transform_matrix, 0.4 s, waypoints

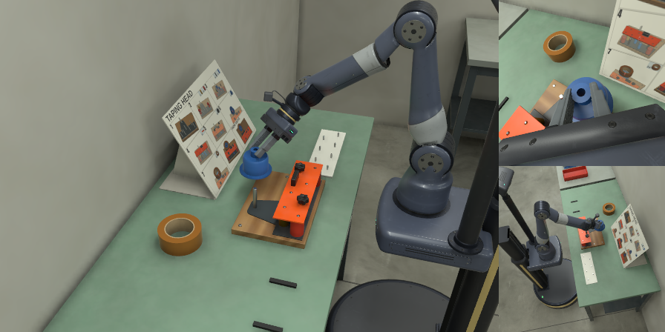R 538 100 176, 54 52 -66, 70 -72 0, 27. Base. Camera 178 1280 997, 25 -78 -58, -95 -30 -1
matrix: 0.474 0.697 0.538 0.538 0.464 -0.717 0.520 0.100 0.748 0.003 -0.663 0.176; gripper: 0.027
base: 0.000 0.000 0.000

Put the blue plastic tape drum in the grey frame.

matrix: 0.474 0.696 0.539 0.518 0.464 -0.718 0.520 0.169 0.748 0.003 -0.663 0.168; gripper: 0.000
